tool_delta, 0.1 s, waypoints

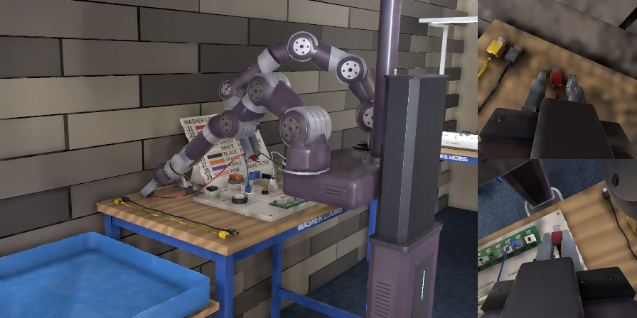R 49 300 1561, 33 82 -47, -82 0 -57, 17. L -311 472 1725, -69 64 33, 44 0 90, 34. Base. Camera 479, 0 20 98, 100 -1 0

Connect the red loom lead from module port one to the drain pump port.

R500500500500501500483 L496499504500500501500 B500500500
